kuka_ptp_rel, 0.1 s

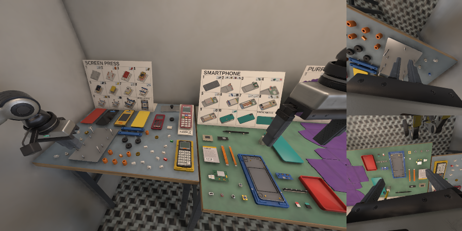R joints 104 73 -70 129 -64 112 -118, 289 -277 250, 0 0 -100, 0 100 0, 110. L joints 99 78 -104 111 85 -75 37, 421 364 88, 19 -3 -98, -5 100 -4, 19. Torso joints 406. Base. Camera 127 -3 443, 80 -3 -60, -3 -100 0

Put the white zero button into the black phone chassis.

L: PTP_REL {A1 -0.48, A2 1.33, A3 0.62, A4 -3.16, A5 -0.10, A6 0.42, A7 -3.63}
